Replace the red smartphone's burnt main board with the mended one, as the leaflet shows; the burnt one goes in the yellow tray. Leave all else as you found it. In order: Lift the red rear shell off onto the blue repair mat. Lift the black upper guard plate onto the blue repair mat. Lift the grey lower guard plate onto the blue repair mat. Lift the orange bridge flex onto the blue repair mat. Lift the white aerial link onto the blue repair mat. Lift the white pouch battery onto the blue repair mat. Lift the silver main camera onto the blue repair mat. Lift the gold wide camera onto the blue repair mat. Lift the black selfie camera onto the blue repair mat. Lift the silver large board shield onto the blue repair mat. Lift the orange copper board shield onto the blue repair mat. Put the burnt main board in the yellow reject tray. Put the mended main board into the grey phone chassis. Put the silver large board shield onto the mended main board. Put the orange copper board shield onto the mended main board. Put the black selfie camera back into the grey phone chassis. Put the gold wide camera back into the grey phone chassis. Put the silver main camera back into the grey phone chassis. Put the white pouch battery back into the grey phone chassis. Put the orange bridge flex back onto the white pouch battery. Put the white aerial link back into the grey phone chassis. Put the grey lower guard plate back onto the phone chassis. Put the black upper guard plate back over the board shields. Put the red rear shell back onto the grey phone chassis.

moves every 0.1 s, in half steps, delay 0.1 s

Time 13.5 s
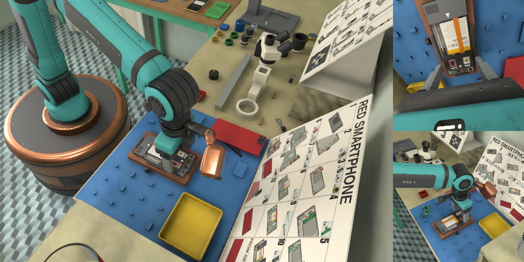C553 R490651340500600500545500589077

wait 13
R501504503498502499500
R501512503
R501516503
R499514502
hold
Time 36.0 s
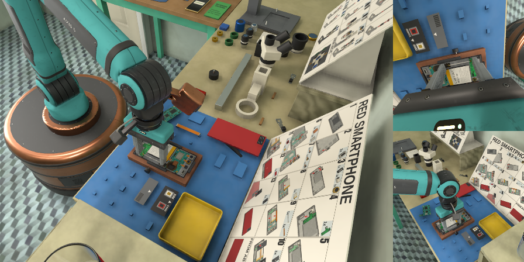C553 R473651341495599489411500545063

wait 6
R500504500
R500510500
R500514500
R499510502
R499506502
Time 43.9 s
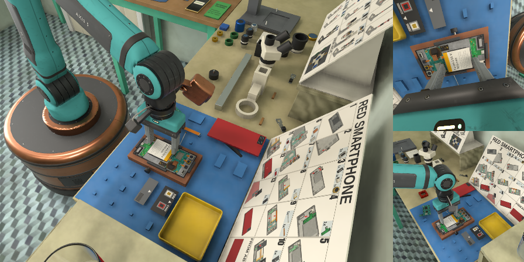C553 R480652350495599490411500545066

R497512501
R497506501
hold
hold
R499498502500500500494
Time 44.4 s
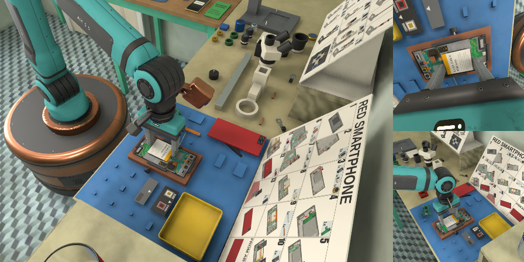C553 R480654350495599490411500545066

hold
R499500502
hold
R502498501500500500494
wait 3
R500496500
hold
R500494500
hold
R502490501
R502486501
R502480501
R502474501
hold
R499480502
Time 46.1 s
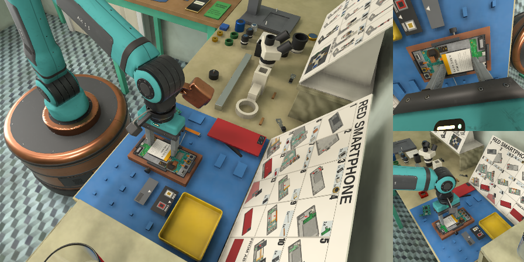C553 R480653350495599490411500545062

hold
R499498502500500500494
hold
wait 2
R504494509
R512492520
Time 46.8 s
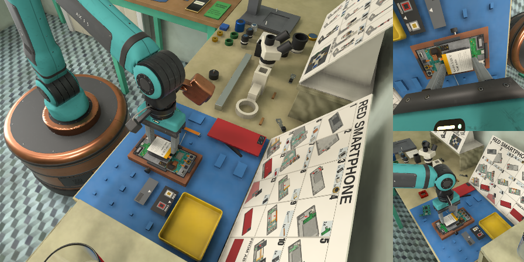C553 R480651350495599491411500545062

R526490540
R538492558
R553496578
R562500590
R567504597
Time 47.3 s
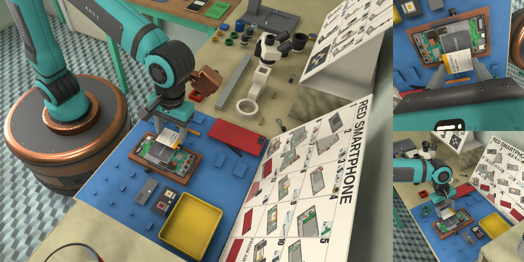C553 R486650359495599490411500545062

R568508600
R563514593
R554520579
R538526556
R523528533
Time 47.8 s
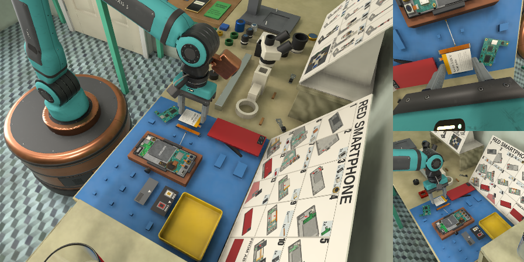C553 R501653379495599490411500545062

R507522516
R502514505
hold
R498502499
hold
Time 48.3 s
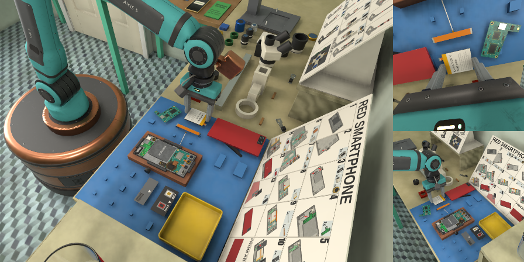C553 R504658383495599490411500545062

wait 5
R498498499
hold
hold
R497498501500500500515
R497498501500500500506
hold
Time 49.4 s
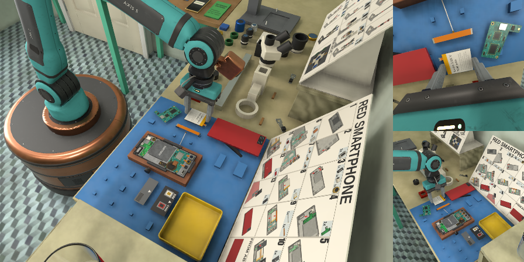C553 R504658383495599491411500545068

R498498499500500500494
hold
R498498499500500500497
hold
hold
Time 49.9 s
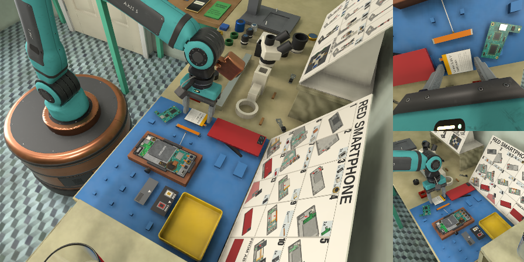C553 R504658383495599491411500545069

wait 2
R498486499
R497474489
R495464468501500498500
R492464441501500498460
R491468410501500498460
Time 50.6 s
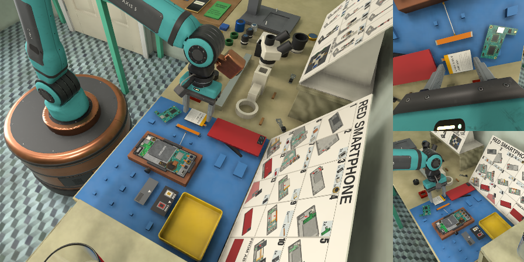C553 R504655381495599491411500545068

R487474389500500500460
R486482378500500500473
R486490378
R487494389501500498500
R489498405
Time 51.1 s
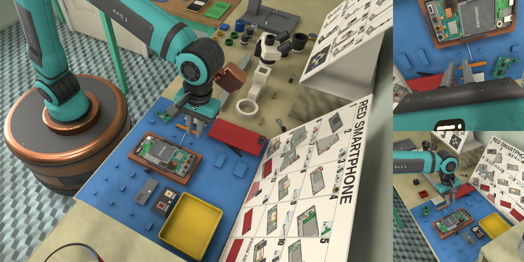C553 R501650358496600492411500545018

R491502431
R493504455
R497504477
hold
R498498499
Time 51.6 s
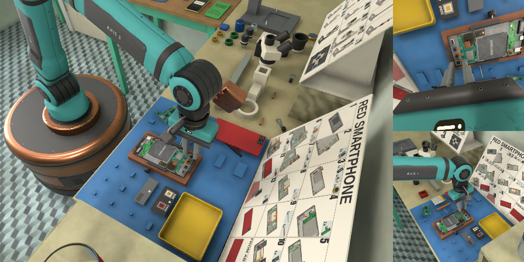C553 R500651342496600492411500545018

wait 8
R499496502
hold
hold
hold
hold
hold
hold
hold
R501506503
R500514504
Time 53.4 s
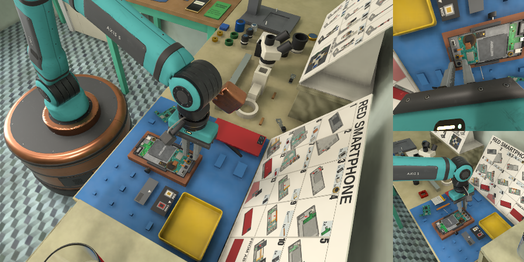C553 R499651342496600492411500545018

R499518502
R499514502
R499508502500502500500
hold
hold
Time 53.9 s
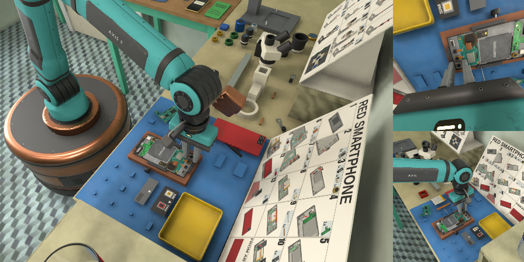C553 R500654342496600492411500546018

hold
R499498502500500500495
hold
R499498502500500500495
R499498502500500500496
hold
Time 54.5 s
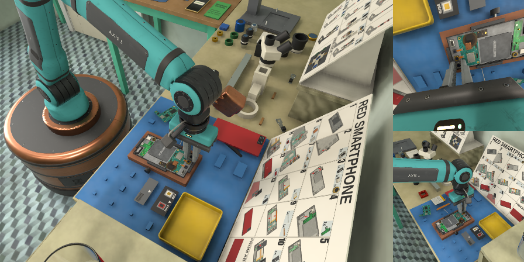C553 R500654343496600492411500546013

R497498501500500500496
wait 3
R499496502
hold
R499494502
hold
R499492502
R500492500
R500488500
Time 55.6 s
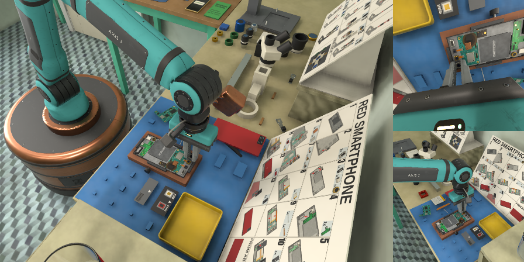C553 R500653343496600492411500546012

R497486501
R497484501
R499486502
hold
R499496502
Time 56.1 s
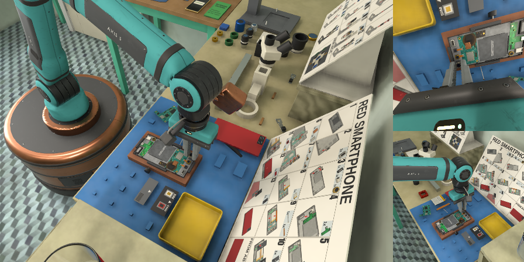C553 R500651342496600492411500546013

hold
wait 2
R491490500
R480482495
R458476490
R434478483
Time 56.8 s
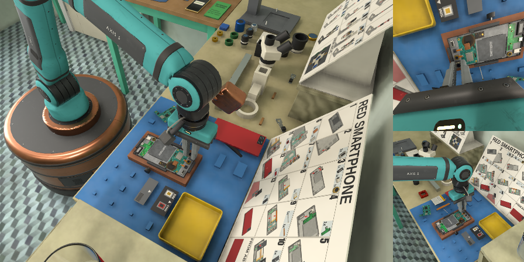C553 R498650342496600492411500546012

R410484477
R392492472
R382502468
R381514467
R393526470
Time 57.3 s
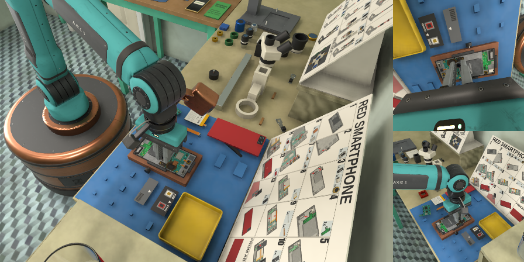C553 R479648337497600492411500546012

R411534475
R440538485
R465538492
R485528498
R496516500
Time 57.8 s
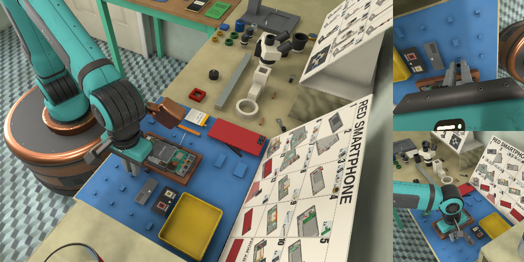C553 R461655332496600492411500546012

hold
hold
hold
R498498503500500500514
R498498503500500500506
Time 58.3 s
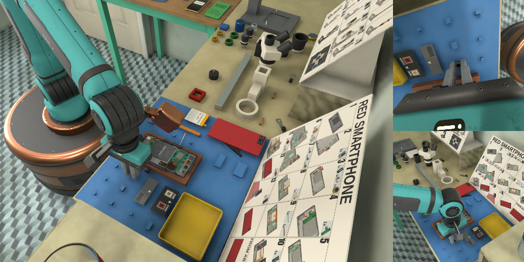C553 R461658331496600492411500546012

hold
hold
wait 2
R502486501
R507472504
R526456507501500498500
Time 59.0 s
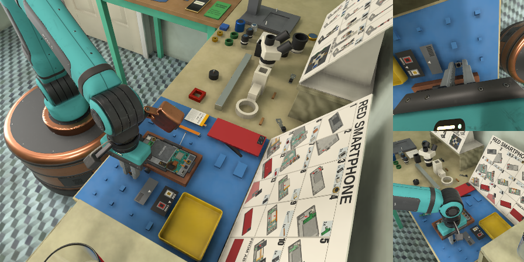C553 R461657331496600492411500546018

R549450514503500499497
R579454519504500497507
R603464526506500497500
R617478529507500495500
R620488528507500495500
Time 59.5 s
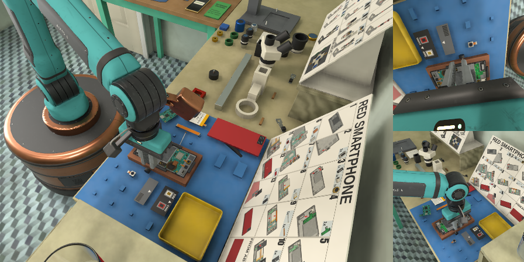C553 R476648335497600495411500546015

R607500526506498497500
R593508522506498497500
R564516517
R538518510
R517512507
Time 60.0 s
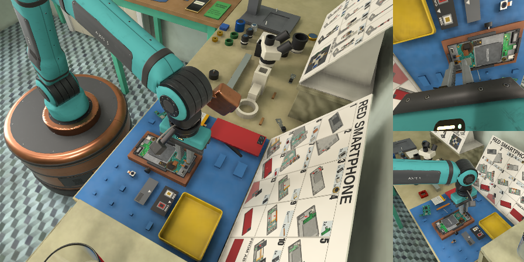C553 R497649339499600500411499545015

hold
hold
hold
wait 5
R500506500
R498514499
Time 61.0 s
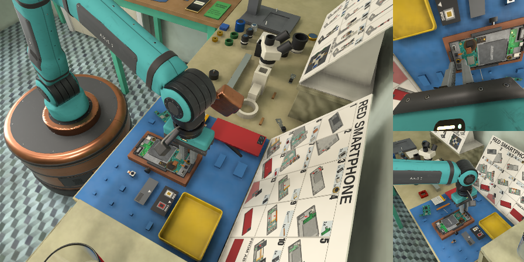C553 R498651340500600500411500545015

R498516499
R499512502
R499506502
hold
R499500502
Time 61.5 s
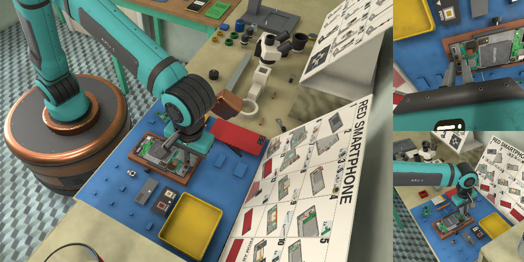C553 R498654339500600500411500545015

R499498502500502500496
hold
R499498502500500500497
hold
hold
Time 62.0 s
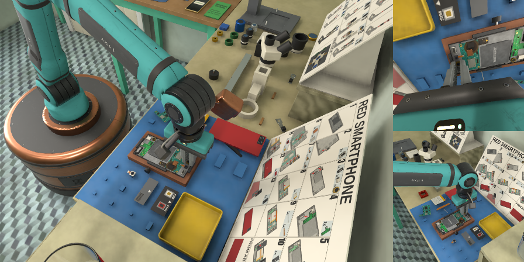C553 R498654339500600500411500546010

hold
R499498502500500500497
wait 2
R496498503
R495498504
R493498505
hold
R496496503
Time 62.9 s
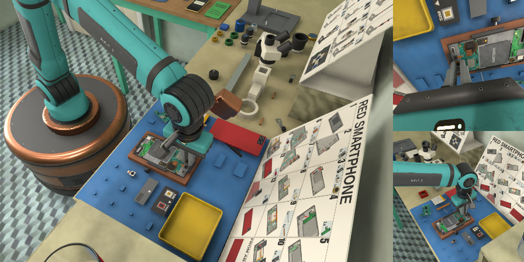C553 R498654340500600500411500546009

R499494502
R499490502
R499488502
R499484502
R499482502
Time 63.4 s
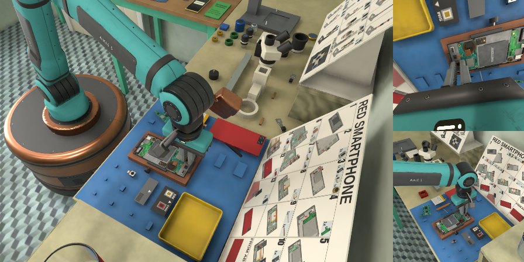C553 R497653340500600500411500546009

hold
hold
R499496502
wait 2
R508494502
R520492502
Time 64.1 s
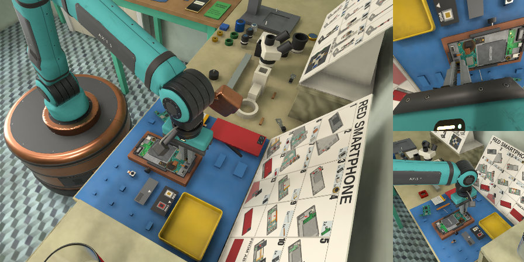C553 R497651340500600500411500546009

R543490501
R562492500
R585496500
R601500499
R613504499
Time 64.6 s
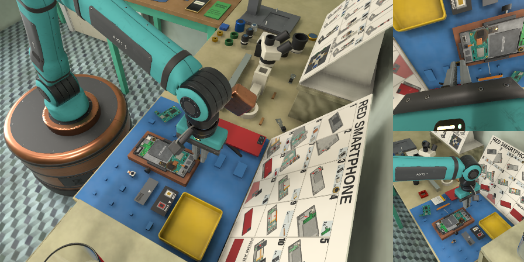C553 R508650340500600500411500546009

R613510499
R602516498
R587522501
R560526499
R536526502
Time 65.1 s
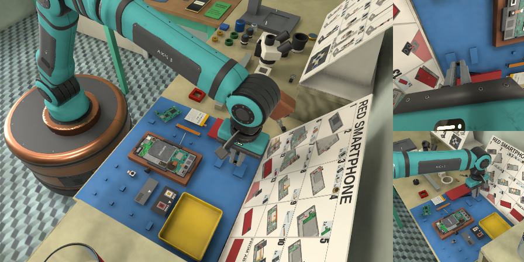C553 R531653339499600500411499546009

R513520501
R504512500
R500506500
hold
hold
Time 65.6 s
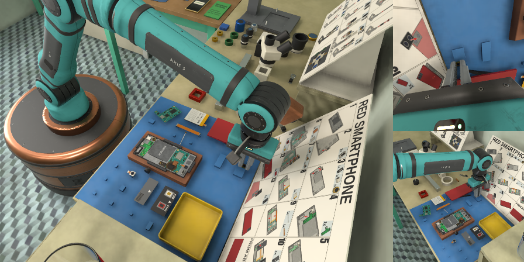C553 R536657339500600500411500546009

hold
R497498501500500500506
hold
hold
R499496502
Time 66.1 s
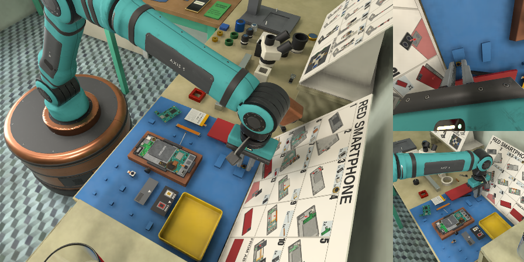C553 R536658339500600500411500546015

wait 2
R495486502
R488476500
R466466499499500497500
R442464497499500497497
R412468494497500496507
R393474495
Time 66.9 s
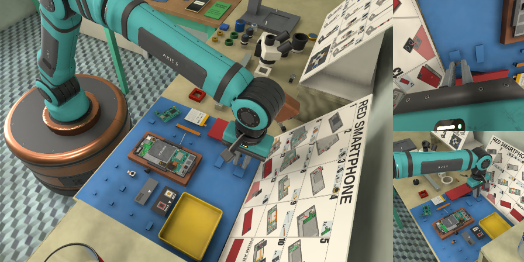C553 R531653338501600500411501545012

R380482492497500496500
R380488492
R391494494499500497500
R406498496
R433502497498502499500
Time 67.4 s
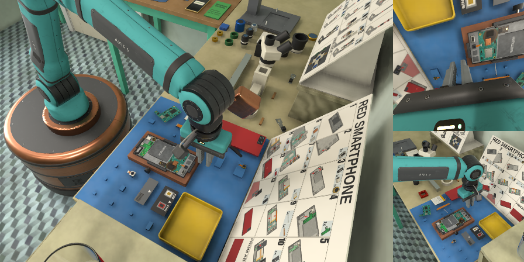C553 R507650337503600499411504545012

R454504500
R477502501
R488500500500500500500
hold
hold
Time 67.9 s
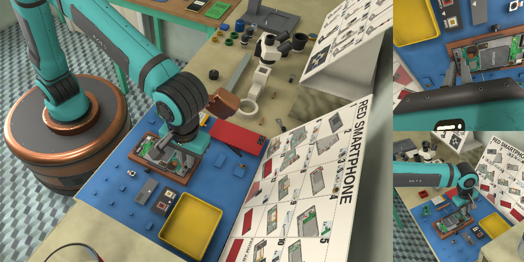C553 R497651336504600498411504546012

hold
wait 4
R499506502
R499514502
R499516502
R499512502
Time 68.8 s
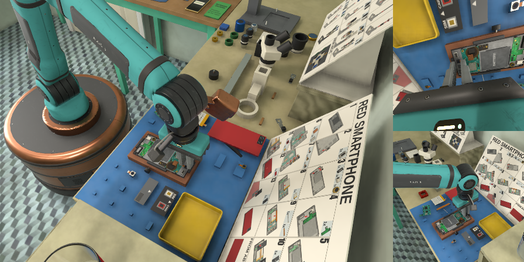C553 R497653336504600498411504546012

R499506502
hold
hold
R499498502500500500497
hold
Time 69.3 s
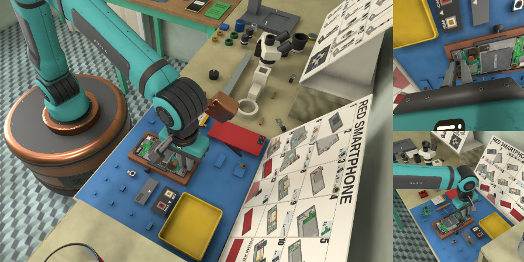C553 R497654336504600498411504546010

R499498502500500500497
hold
hold
hold
hold
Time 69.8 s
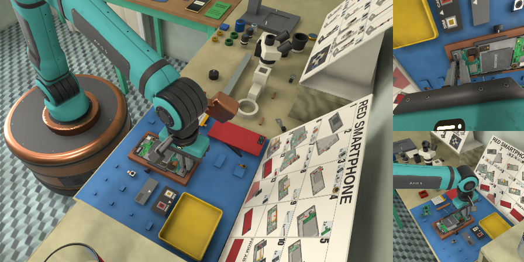C553 R497654336504600498411504546007

R495498504
hold
R493498505
R495496504
R496494503
R499490502
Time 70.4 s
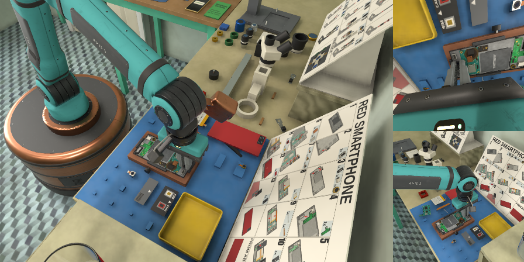C553 R496654337504600498411504546007

R499488502
R499484502
R499482502
R499484502
hold
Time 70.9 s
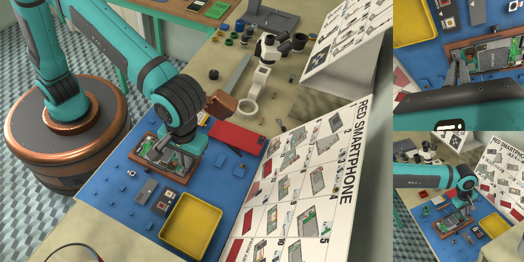C553 R496652337504600498411504546007

hold
hold
R509494500
R521492500
R542492498
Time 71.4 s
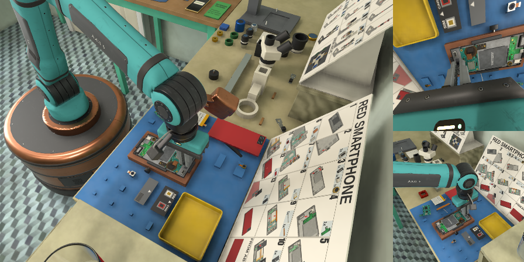C553 R497651337504600498411504546007

R561494498
R584496497501500503500
R600500497
R610504495501498503500
R611510494501500503500
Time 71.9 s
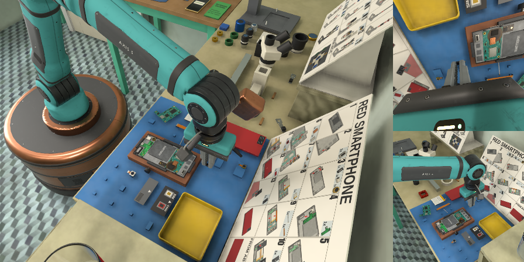C553 R513650335502600499411503546007

R601514495
R585522495502500501500
R558526498
R534528501
R513520501
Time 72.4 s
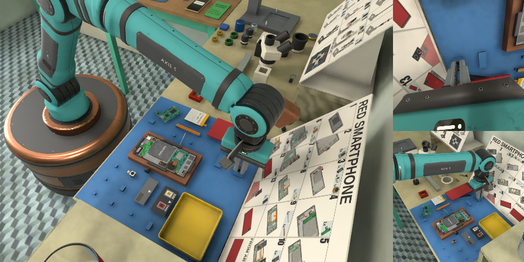C553 R533655334501600500411501546007

R503512502
hold
R499502502
hold
hold
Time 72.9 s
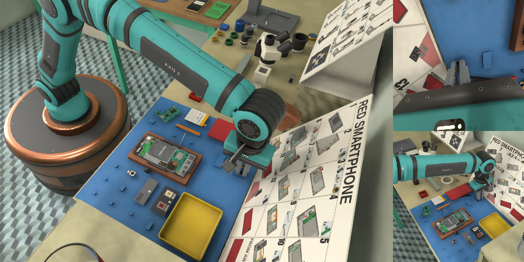C553 R534658334501600500411501546007

hold
R500496500500500500506
hold
hold
hold
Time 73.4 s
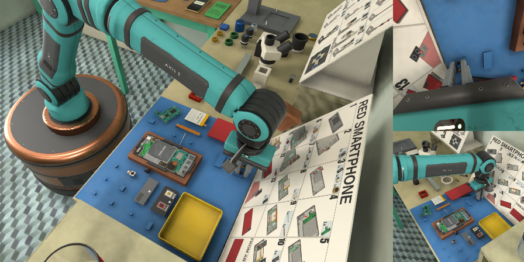C553 R534658334501600500411501546013

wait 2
R494486503
R484476505
R460466510
R434466516500500500509
R405468522
R386474528
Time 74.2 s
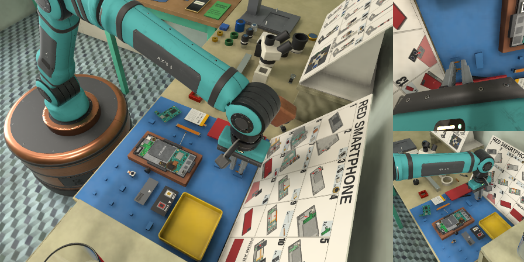C553 R528653335501600500411501546022

R375482531
R375490531
R386496528501500503500
R401500525
R427502519
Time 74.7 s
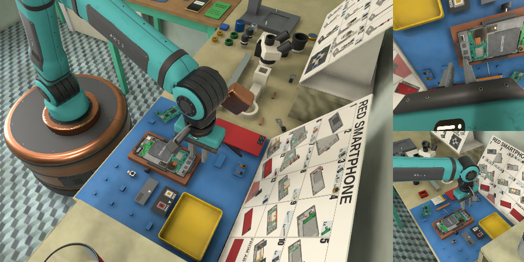C553 R502650341501600500411501545022

R451504514
R475502509
hold
hold
hold
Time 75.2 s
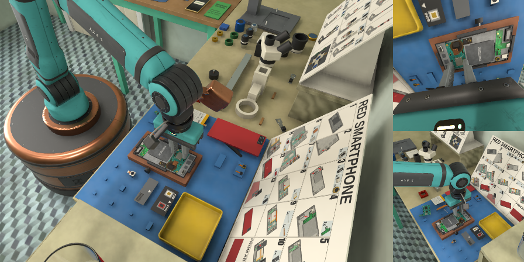C553 R492651344500600500411500545022

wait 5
R499506502
R497514501
R497518501
R497514501
R500506500
